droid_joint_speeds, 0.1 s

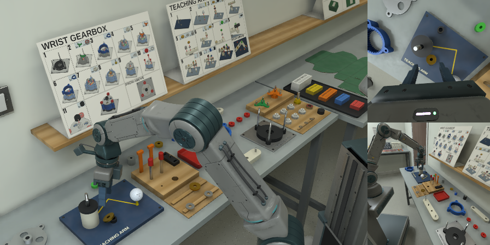R joints 26 31 -25 95 26 58 -41, 469 -354 116, 14 7 -99, -35 -93 -12, 54. Torso joints 431. Base. Camera 473 632 989, -21 -82 -54, -97 25 0

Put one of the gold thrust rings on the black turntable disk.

[0.22, 0.17, 0.22, 0.02, 0.18, -0.13, -0.56, 0.51, 0.000, 0.000, 0.000, 0.00]
